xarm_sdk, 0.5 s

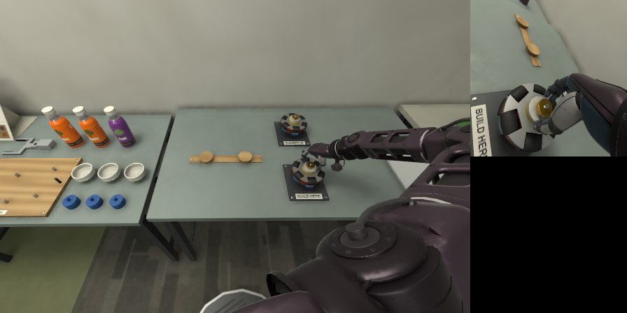R 360 -514 103, 0 0 -100, 99 15 0, 44, tips 12 11 104, 20 68 105, 5 67 105, -9 34 55, -18 33 50. Base. Head -31 50. Camera 116 -43 689, 55 -33 -77, -51 -86 0
arm.set_servo_cartesian([360.0, -514.2, 102.7, -180.0, 0.2, 98.7])
arm.set_gripper_position(464)
arm.move_thumb(12.2, 11.0, 104.4)
arm.move_index(19.9, 67.9, 105.4)
arm.move_middle(5.0, 67.4, 104.8)
arm.move_ring(-8.5, 33.8, 55.2)
arm.move_little(-18.2, 33.2, 50.1)
base.move(0.0, 0.0, 0.0)
head.move(-30.7, 50.1)

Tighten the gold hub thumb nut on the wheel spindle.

arm.set_servo_cartesian([360.8, -514.7, 102.5, -180.0, 0.1, 124.0])
arm.move_thumb(12.2, 11.3, 104.4)
arm.move_index(19.9, 67.7, 105.4)
arm.move_little(-17.6, 33.3, 49.4)
